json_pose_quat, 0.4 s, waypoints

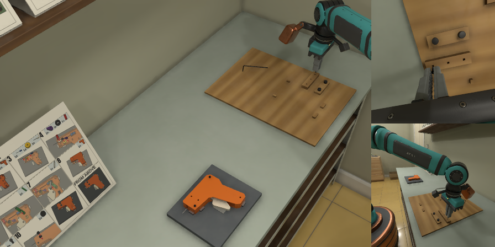R 739 -302 57, 0 1 -100, -34 94 1, 5. Camera -65 717 1060, 60 -34 -73, -53 -85 -4
{"arm": {"position": [0.739, -0.302, 0.057], "rotation": [0.000, -0.175, 0.985, 0.003], "gripper": 0.005}}

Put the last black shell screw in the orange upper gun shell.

{"arm": {"position": [0.736, -0.296, 0.080], "rotation": [-0.001, -0.235, 0.972, 0.004], "gripper": 0.000}}
